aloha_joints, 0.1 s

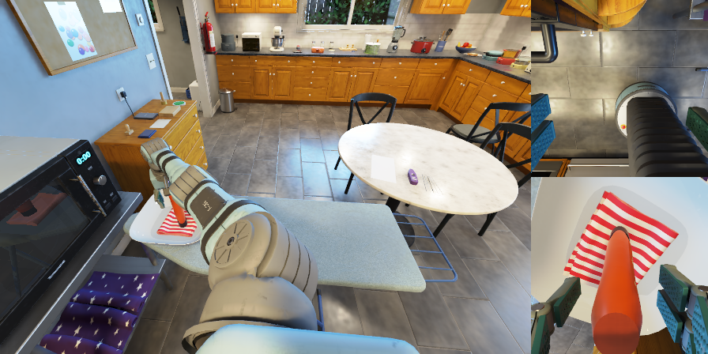R joints 52 49 31 -156 82 -158, 406 -636 1031, 9 -17 -98, 89 46 0, 75. L joints 69 0 46 0 -115 0, 552 212 1132, 0 0 -100, 0 -100 0, 120. Torso joints 501. Camera 28 -86 1592, 7 -78 -62, -100 -8 0
[1.198, -0.001, 0.805, 0.000, -2.003, 0.000, 1.00, 0.903, 0.849, 0.536, -2.726, 1.439, -2.752, 0.63, 0.501]

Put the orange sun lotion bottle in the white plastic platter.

[1.198, 0.000, 0.805, 0.000, -2.003, 0.000, 1.00, 0.912, 0.851, 0.531, -2.729, 1.444, -2.756, 0.63, 0.501]
